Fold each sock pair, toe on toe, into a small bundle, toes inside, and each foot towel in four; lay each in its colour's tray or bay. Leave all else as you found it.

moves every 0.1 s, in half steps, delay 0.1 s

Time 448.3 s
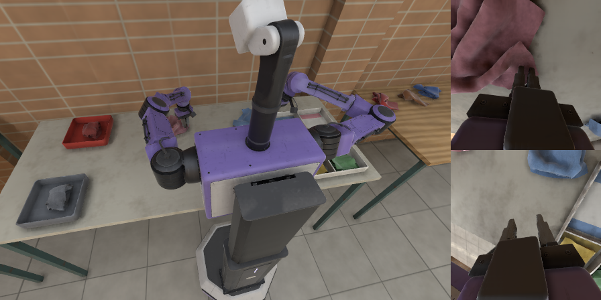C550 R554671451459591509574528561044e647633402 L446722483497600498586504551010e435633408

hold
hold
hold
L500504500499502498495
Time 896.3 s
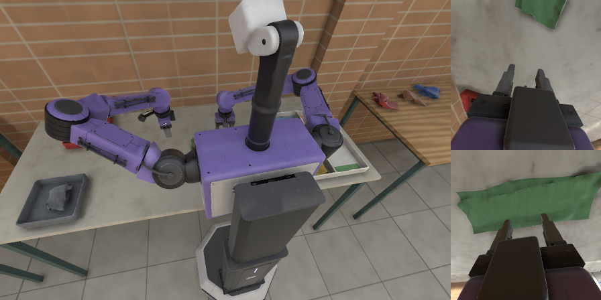C550 R504702450499600499598501521062e582619441 L435685433497599515525516404044e399600356

hold
hold
R500518500
R501538502
R503554501500502500500
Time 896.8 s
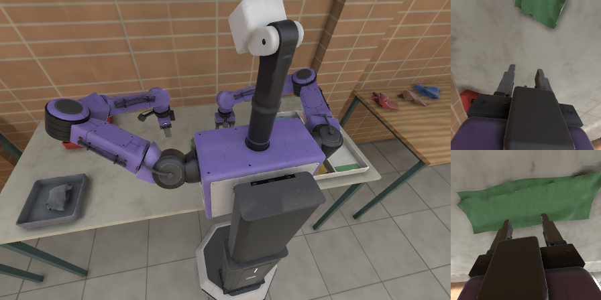C550 R504703450499600499598501521062e582620441 L435685433497599515525515404044e399599356

R503560501e497534503
R503560503e493536503
R501556502e494538502
R501546502
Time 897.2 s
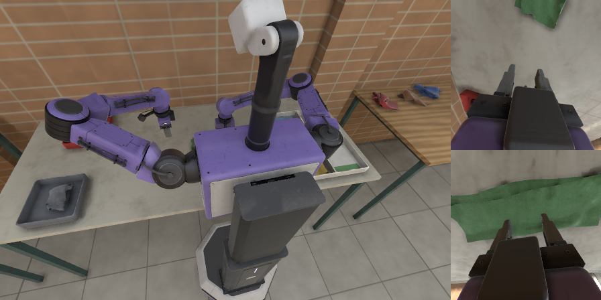C550 R504713450499600499598501520062e581625441 L435685433497599515525515404044e399599356

R500536500
R502528499500500500500
R501522497
R500514500
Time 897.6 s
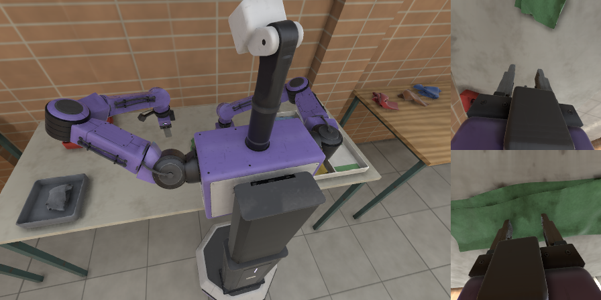C550 R504720450499600499598501520062e579629441 L435685433497599515525515404044e399600356

R501510502
hold
hold
R501504502500500500493
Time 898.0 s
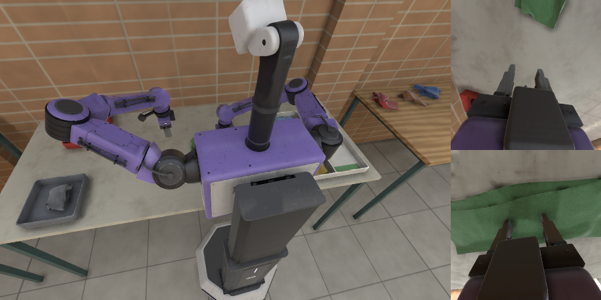C550 R504721450499600499598502520062e579630441 L435685432497599515525515404044e399600356

hold
L501500502
hold
R501504502500500500495
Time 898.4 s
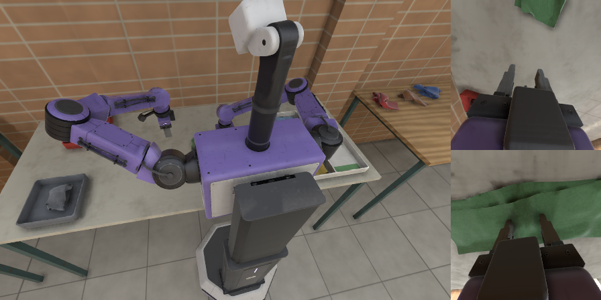C550 R504721450499600499598502520056e579630441 L435685433497599515525515404044e399600356

hold
R500504500500500500495
hold
R502504499500500500495
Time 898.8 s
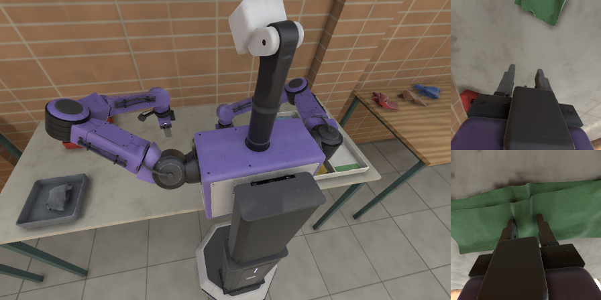C550 R504721450499600499598502520046e579630441 L435685433497599515525515404044e399600356

hold
R503504501500500500495
hold
R501504502500500500494
